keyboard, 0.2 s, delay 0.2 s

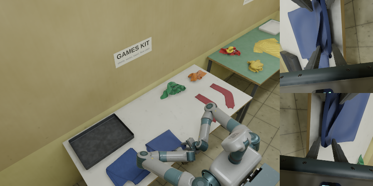R 285 1591 959, -38 79 48, -48 -61 63, 38. L 183 1590 877, -37 79 49, 49 61 -62, 38. Base. Camera 1625, -4 70 72, 100 6 0

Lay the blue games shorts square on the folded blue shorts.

R> d2 r2 s3 k2 l2 L> d2 r2 s3 k2 l1
